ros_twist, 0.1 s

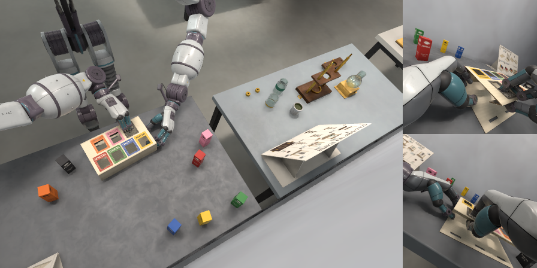R 435 34 48, 49 7 -87, 86 10 50, 0, tips 23 55 149, 26 63 151, 9 55 78. L 495 101 22, 9 -87 -48, -97 3 -23, 38, tips 24 -31 153, 30 -88 155, 6 -90 154. Base. Camera 978 -81 1049, -33 35 -88, 49 86 15

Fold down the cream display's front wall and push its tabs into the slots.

right_twist: {linear: {x: 0.000, y: 0.000, z: 0.000}, angular: {x: 0.00, y: 0.00, z: 0.00}}
right_gripper: {position: 0.000}
right_thumb: {thumb_x: -0.003, thumb_y: 0.011, thumb_z: 0.000}
right_index: {index_x: 0.000, index_y: 0.000, index_z: 0.000}
right_middle: {middle_x: 0.000, middle_y: 0.000, middle_z: 0.000}
left_twist: {linear: {x: 0.000, y: 0.000, z: 0.000}, angular: {x: 0.00, y: 0.00, z: 0.00}}
left_gripper: {position: 0.040}
left_thumb: {thumb_x: 0.000, thumb_y: 0.000, thumb_z: 0.000}
left_index: {index_x: 0.000, index_y: 0.000, index_z: 0.000}
left_middle: {middle_x: 0.000, middle_y: 0.000, middle_z: 0.000}
cmd_vel: {linear: {x: 0.000, y: 0.000}, angular: {z: 0.00}}
